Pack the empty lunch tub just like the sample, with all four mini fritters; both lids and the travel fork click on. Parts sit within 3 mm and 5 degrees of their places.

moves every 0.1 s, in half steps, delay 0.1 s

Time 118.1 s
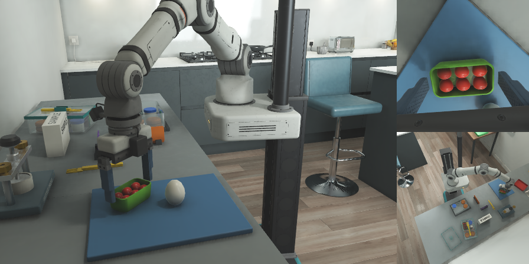C518 R461587412501600500553500585103e496492490

hold
hold
hold
R500498500500500500497
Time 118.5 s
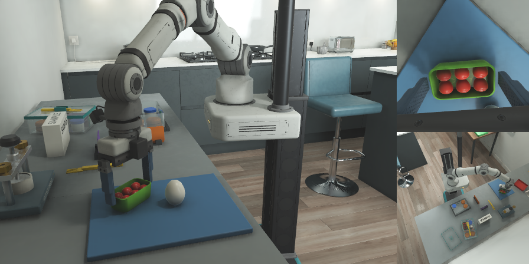C518 R461587412500600500553500585103e495493490

hold
hold
R500500500500500500497
hold
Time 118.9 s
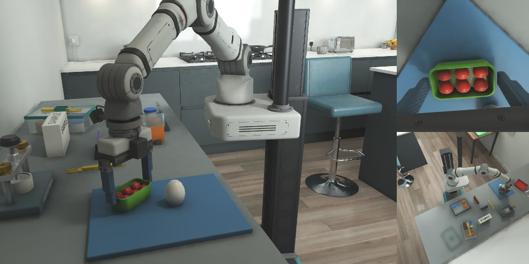C518 R461587412501600500553500585097e495493490

R500500500500500500497
hold
R500500500500500500497
hold
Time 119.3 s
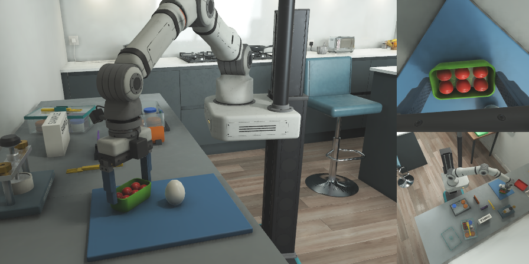C518 R461587412501600500553500585091e495493490

R500500502500500500497
hold
hold
R500498500
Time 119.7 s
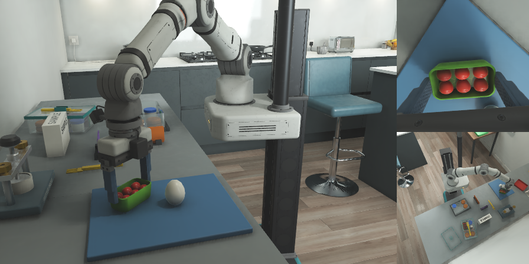C518 R461587412500600500553500585089e495493490

hold
hold
hold
R500490500
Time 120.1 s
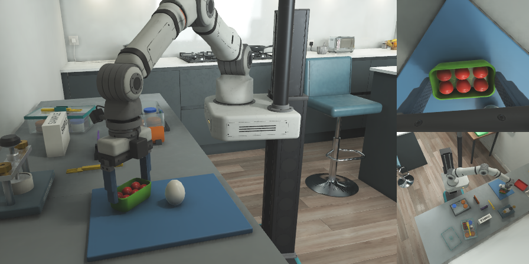C518 R461587412501600500553500585089e495493490

R500480500
R500466502
R499456504
R499444504
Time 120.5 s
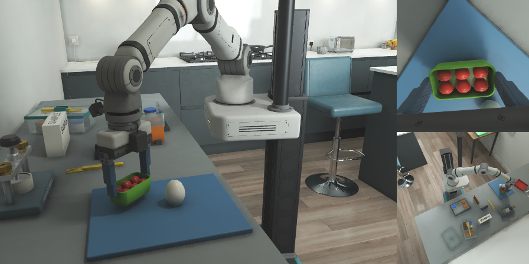C518 R461583412500600500553500585089e496491491

R499434506
R499430515
R496434526
R492450545500496500500
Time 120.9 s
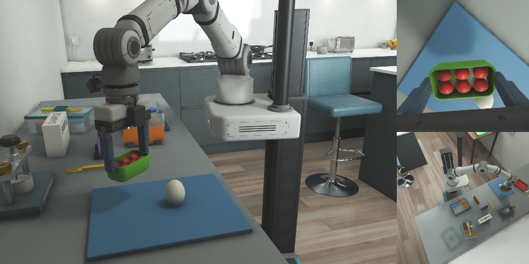C518 R461569414500600499553500585089e497484494

R489468560500490500500
R487484577502486500500
R485494588502486500500
R484500592502486500500
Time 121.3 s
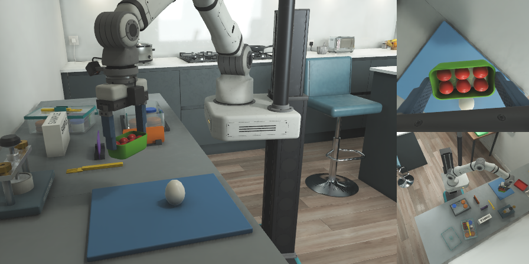C518 R458564427501600500547500588089e497473503

R484500592504486499500
R486500591504486499500
R486500590502488500500
R484498590502488500500
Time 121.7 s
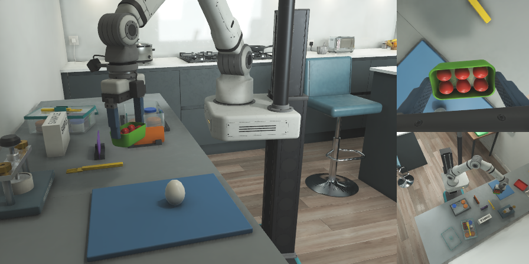C518 R455564446501600501538499593089e497463514

R482498590502486500500
R482500592504486499500
R484500592504486499500
R486498591502486501500
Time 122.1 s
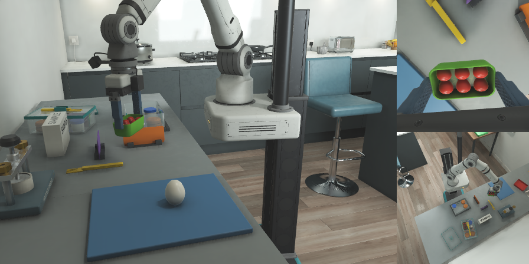C518 R452564465501600503529497596089e497455525

R486496591502488501500
R486498591502488500500
R484500592504486499500
R484500592504486499500
